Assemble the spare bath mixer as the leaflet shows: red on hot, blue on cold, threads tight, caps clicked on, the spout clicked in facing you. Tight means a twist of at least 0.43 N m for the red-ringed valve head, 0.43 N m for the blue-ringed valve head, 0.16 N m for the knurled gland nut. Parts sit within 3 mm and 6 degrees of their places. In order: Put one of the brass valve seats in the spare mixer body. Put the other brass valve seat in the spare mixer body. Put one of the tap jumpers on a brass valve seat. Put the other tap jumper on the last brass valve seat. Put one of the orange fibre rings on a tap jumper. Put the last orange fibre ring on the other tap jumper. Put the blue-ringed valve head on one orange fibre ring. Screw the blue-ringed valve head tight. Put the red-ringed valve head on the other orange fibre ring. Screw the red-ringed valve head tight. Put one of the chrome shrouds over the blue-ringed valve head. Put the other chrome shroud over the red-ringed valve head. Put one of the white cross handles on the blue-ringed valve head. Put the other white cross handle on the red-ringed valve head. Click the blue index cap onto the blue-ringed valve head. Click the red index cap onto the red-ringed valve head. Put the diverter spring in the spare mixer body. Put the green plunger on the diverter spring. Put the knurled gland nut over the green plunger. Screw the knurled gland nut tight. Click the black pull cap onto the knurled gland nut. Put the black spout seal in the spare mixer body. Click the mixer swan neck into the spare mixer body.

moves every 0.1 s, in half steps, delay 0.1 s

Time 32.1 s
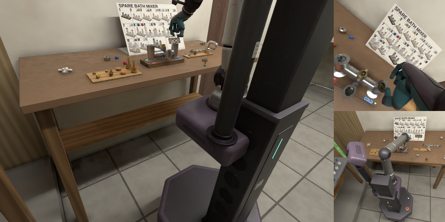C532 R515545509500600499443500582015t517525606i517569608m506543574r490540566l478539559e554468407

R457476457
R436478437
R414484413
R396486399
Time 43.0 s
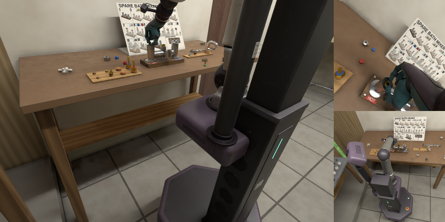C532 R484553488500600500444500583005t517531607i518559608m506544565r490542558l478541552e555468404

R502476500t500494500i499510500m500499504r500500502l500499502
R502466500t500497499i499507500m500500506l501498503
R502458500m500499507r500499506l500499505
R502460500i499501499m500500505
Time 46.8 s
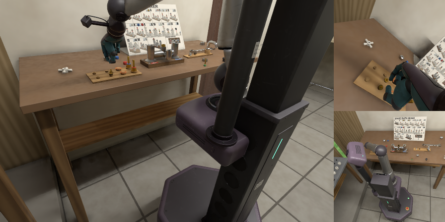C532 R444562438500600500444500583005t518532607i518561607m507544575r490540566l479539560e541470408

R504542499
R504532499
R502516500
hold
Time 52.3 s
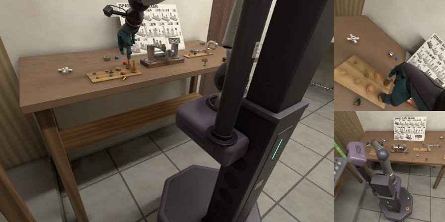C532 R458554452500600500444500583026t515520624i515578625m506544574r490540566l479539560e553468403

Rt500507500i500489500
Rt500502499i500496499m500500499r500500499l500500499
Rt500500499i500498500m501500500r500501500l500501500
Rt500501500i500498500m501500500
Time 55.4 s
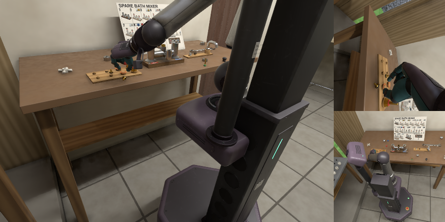C532 R459563430492581559402484509011t515529624i515565625m506544574r490541566l478540559e560468398

hold
R500506500514504499500
R498516499528508498500
R495530497546510495500
R495538497556510495500
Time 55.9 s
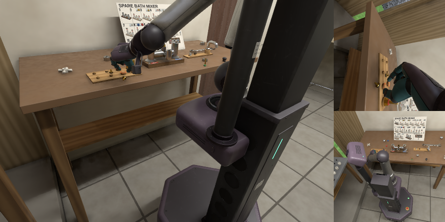C532 R459565431495575565402485510011t515529624i515565625m506544574r490541566l478540559e557468400

R496538499558510495500
R496536501554508496500
R497530507540506497500
R500526508526504498500
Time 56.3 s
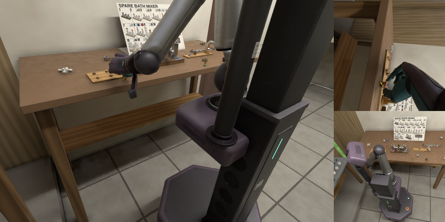C532 R458570431501553585402485510011t515529624i515565625m506544574r490541566l478540559e536471407

R502518510
R504512507
R503506505
hold
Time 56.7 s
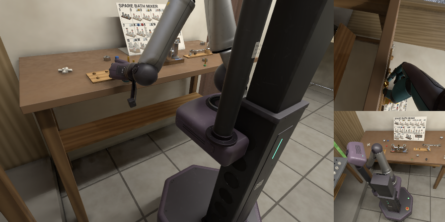C532 R458573433502546589402485510011t515529624i515565625m506544574r490541566l478540559e525475409

hold
hold
Rt500505500i501495500
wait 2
R502496501t500504500i501493500
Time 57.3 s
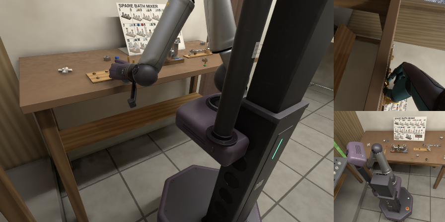C532 R458573433502546589402484510007t515532624i515564626m506544574r490541566l478540559e525475409

R504492499t500504500
R503484497t500499500i500496499
R503468495496498501500t500504498i501494497m500500499r500500499
R501456496492498502500i501495498m500500497r500500497l500500498
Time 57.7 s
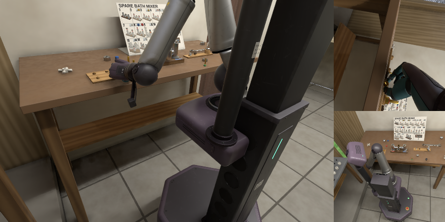C532 R458573433502546589402485510004t515533625i516561627m506544574r490541566l478540559e525475409

R500456500490498500500t501508498i501495499
R497462505488500501500t501507499m500500497r500500497l501500497
R493470512482502500500m500500497r500500497
R488474517476502502500
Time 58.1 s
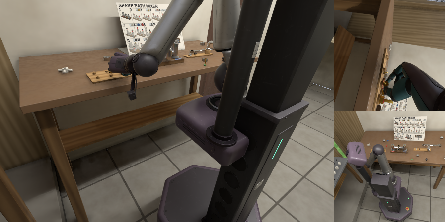C532 R458567433501550587402485510003t515534624i516561626m506544571r490541563l479540557e534472407

R484476526466504504500
R479476532458504504500
R474478539450504506500
R469478544442504505500
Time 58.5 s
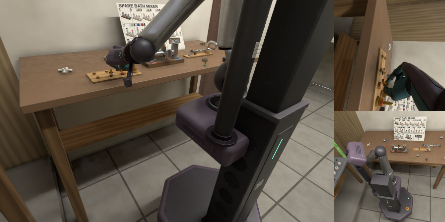C532 R456564436503563578402486515003t515534625i516561626m506544569r490540561l479540556e543470406

R467480551434506509500
R462480556427506511500
R460482559427506513500m500500499r500501499l500501499e502504536
R458484559430506516500t501507498i500494498
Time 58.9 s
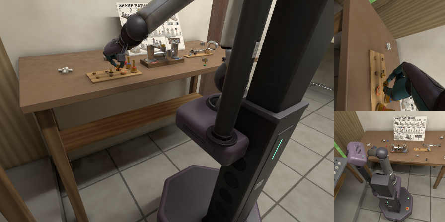C532 R451563442504585552403490523003t515534625i516561626m506544569r490540561l479540556e549469406

R459488561430506516500m500500498r499501498l500501498
R459492563426508519500i501493498
R458496565421508521500
R457500570419508523500t500501499m500500499
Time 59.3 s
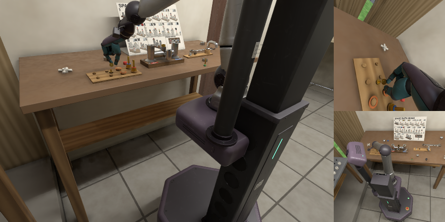C532 R444563450498599515405494530000t516538623i516556625m506544567r490541560l479541554e547471417

R459506569417506523500t499500500i500499500
R467508559429506523500t499499502i500500502m500500508r500499507l500498506
R480504539452504515500t499499502
Rt499501501i500497500
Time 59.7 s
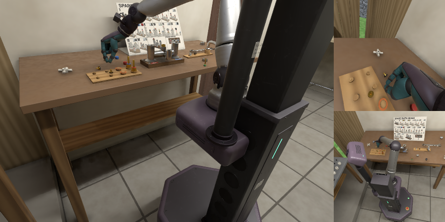C532 R436564460485594469407497536000t515539624i516555626m506543571r490540563l478539557e550485450

Rt500504500i500496499
Rt500503499i500495499m500500499r500500499l501500500
Rt501506498i501494498m500500497r500500497l501501498
Ri501493498
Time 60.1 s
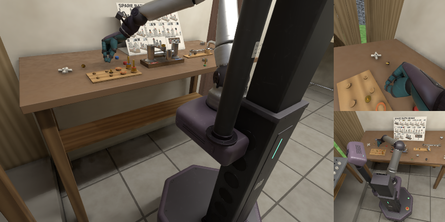C532 R435564461483591463407498537000t515540625i516553626m506544574r490540566l478539560e550486452

Rt501506498m500500497r500500497l501500497
Ri501494498m500500497r500500497l500500498
Rm500500497l500500498
Rm500500497r500501497l500500498
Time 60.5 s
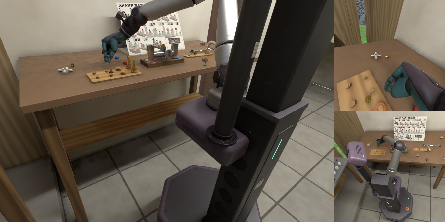C532 R435564461483591463407498537000t515540624i517551626m506544570r490540562l479539557e550486452

Rm500500497l500501498
hold
Rr500501499l500501499
hold
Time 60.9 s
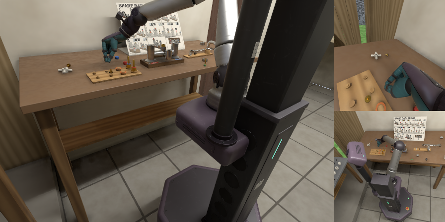C532 R435564461483591463407498537000t515540624i517551625m506544567r490541560l478540554e550486452

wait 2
R492484500504500499500t501504499i501496499
R477474499509502496500t500497500i499503500m500500503r500500502l501500502
R446466498521506491500t500489500i499512500m500500506r500499505l500500502
R416464499531508484500t500486500i498516500m500500506r500500504l501498504
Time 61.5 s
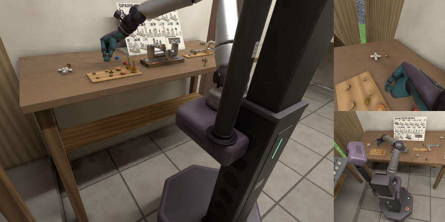C532 R433563461484593466407498537000t515538624i517552626m506544568r490542560l478541555e549486451

R383468499541512480500m500500505r500500503l500499504e373496439
R360472500550514476500m500500502r500500502l501499503e351516440
R344482499556516475500m500500501l500500502e330540439
R336492501559516472500
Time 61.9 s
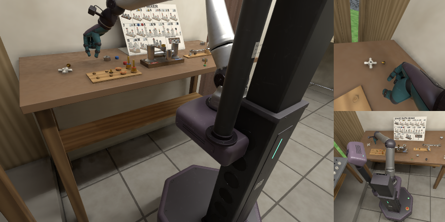C532 R415559462494599486409500542014t515526624i515567626m506544574r490541565l479539559e532484442

R346506499555516473500r500499501
R366518498550514476500
R403526496537512481500
R437530496526508488500
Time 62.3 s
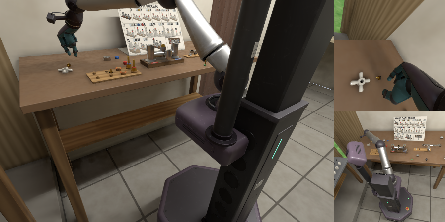C532 R392560464509599514413501549015t515526624i515567626m506544574r490540566l478539560e503496432

R469524499
R487514499
R496504501504500499500
hold
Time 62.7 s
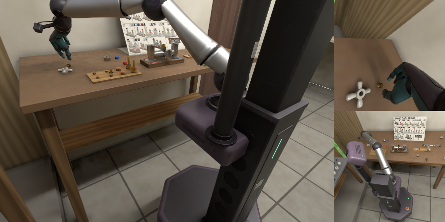C532 R386564464513597522414500551015t515526624i515567626m506544574r490540566l478539560e493505427

R502500500
hold
hold
R503500497512488497500
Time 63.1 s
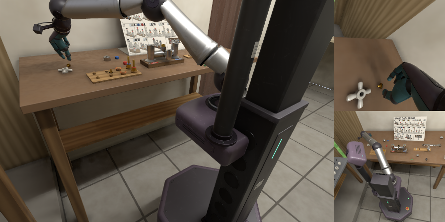C532 R386565464514597522414500551015t515526624i515567626m506544574r490540566l478539560e492506427

R504504493527474494500
R504508491539460491500
R506510488545454490500
R506512488546452487500
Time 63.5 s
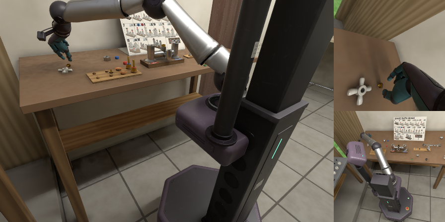C532 R386566463513592537408497539015t515526624i515567626m506544574r490540566l478539560e493503425

R507514488548450487500
R508514490548450487500
R508514490548452487500
R507518494543464490500
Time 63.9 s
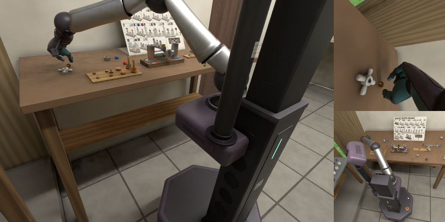C532 R386568463505578562401497512015t515525624i515567626m506544574r490540566l478539560e495499421

R506524499536478494500e491502471
R503526503522490499500
R504526507
R502518508
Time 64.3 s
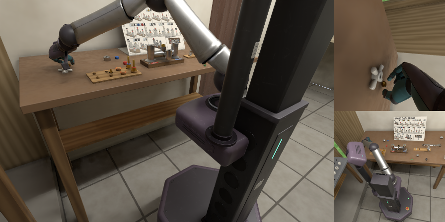C532 R386572463499565576400500499015t515525624i515567626m506544574r490540566l478539560e495498417

R503512505502500500500
hold
hold
hold
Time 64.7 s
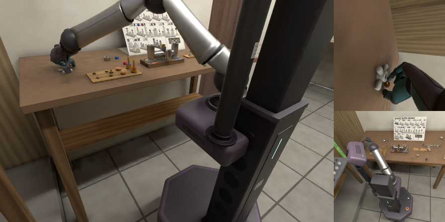C532 R387574464499564577400500498015t515525624i515567626m506544574r490540566l478539560e494499416

hold
R502496500t500505500i501494500
R501496498
Ri501494500
Rt500504500i500493500
Rt500504500i500494500
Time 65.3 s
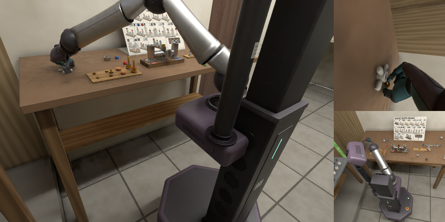C532 R386574464499564577400500499007t515530624i516562626m506544574r490540566l478539560e494499416

R502496500498500500500t500501500
R502492501494502501500t500504499i501494498m500500499r500500499l501500499
R502488501486504501500m500500497r500500497l501500497
R501486504471510501500t500507498i501493498
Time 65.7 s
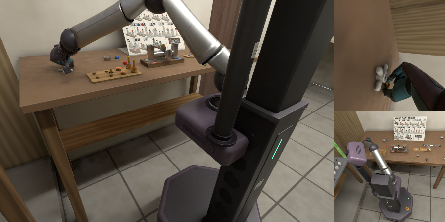C532 R386574464499565576400500499006t515530625i516559626m506544574r490540566l479539560e494499417

R501484506457514502500m500500497r500500497
R500484508443520503500m500500497r500501498l500501498
R500484510433522505500
R501484512426524509500
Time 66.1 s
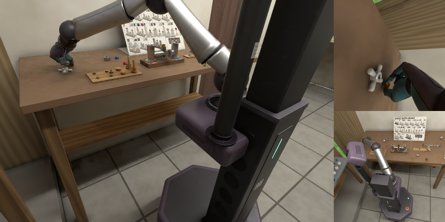C532 R386573464504581559400500507005t515531624i516559626m506544570r490541562l479540556e496501427

R503488514421526512500
R504490516420528517500
R506490515420528519500
R506492515421528523500
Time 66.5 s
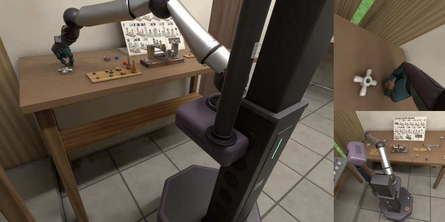C532 R386573465505597525402500520005t515531624i516559626m506544569r490541561l479540556e498504437

R508494515422526524500
R509496514424526528500
R509500514427526529500
R509500510435524528500
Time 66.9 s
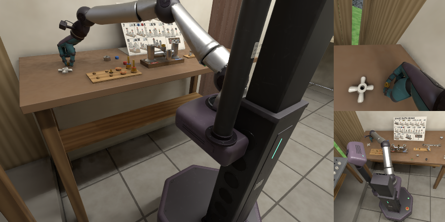C532 R387573466493598483406500535005t515531624i516559626m506544569r490541561l479540556e503509449

R508504508444520525500
R508504506459516520500e535534553
R507504504471512515500
R504502501482508510500
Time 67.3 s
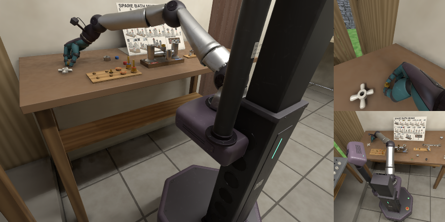C532 R387573466475585453411500546005t515531624i516559626m506544569r490541561l479540556e511515461

R504502501
hold
R502500500
hold
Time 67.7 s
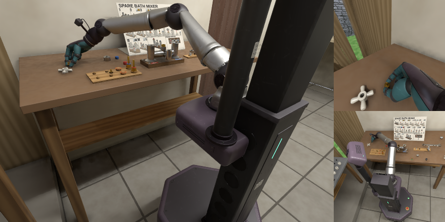C532 R387574466471581449413500549005t515531624i516559626m506544569r490541561l479540556e513516463

hold
Rt500503499i500497499
R502498500t500501500i500501500
Rt500498500i500502500
Rt500496500i500504500
Rt500491500i499511499m500500501r500500501l500500501
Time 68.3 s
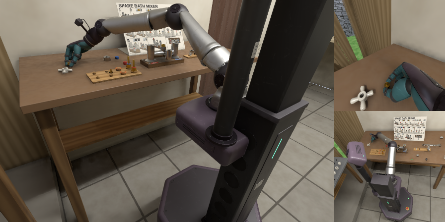C532 R387574466471581449413500549007t516530624i516560626m506544569r490541561l479540556e513517463

Rt499491500i499512499m500500502r500500502l500500502
Rt499491500r500499503
Ri500506499m500500502r500499503l500500502
Rt499501500i499500500m500499504r500499503l500499502
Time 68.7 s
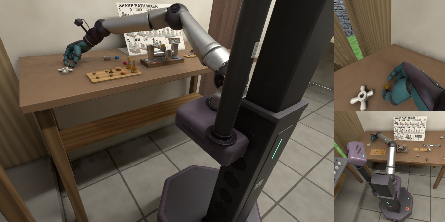C532 R387574466471581449413500549021t516522624i515571625m506544571r490540564l479540557e512517463

Rt499506500i500496500m500499502r500500501
Rt499507500m500500499r500501498l501500499
R502496500m500500497r500500497l501500497
R504492501t499504499i500497499m500500497r500500497
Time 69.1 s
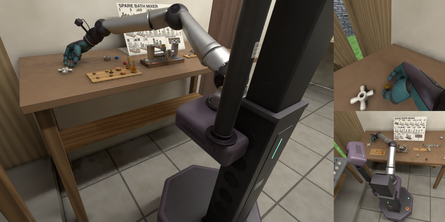C532 R387574466471581449413500549015t516526624i515569625m507543572r490540564l479540558e512517463

R505484505t499503499m500500497r500500497l500500498
R509474512i500498500
R513464520t500501500r499501499
R515460521t500497501i500503501m500500506r500500505l500499504
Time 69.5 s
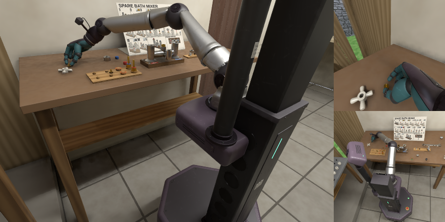C532 R387572467471581449413500549010t515529623i515566625m507543569r491540561l479540556e513516463

R515464519i500502501m500500505r500500505
R511472514m499500505l500499503
R508482508i500499500l500500501
hold
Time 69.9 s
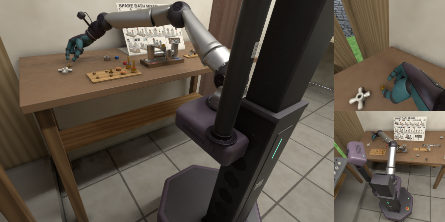C532 R389567470471581449413500549014t515526624i515569626m506543574r490540566l479539559e515515463

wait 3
Rt500498500i500502500
Rt500491502i500507501
Rt500478502i499522502
Rt500473501i499526501
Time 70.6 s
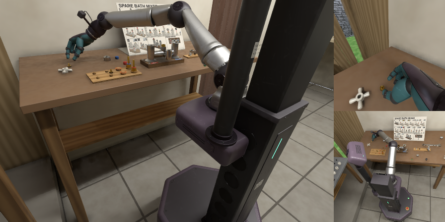C532 R389567471471581449413500549018t515524625i515570626m506543574r490540566l478539560e515514463

Rt500474498i500523499
Rt501483497i501513497
Rt500489497i500510497
hold
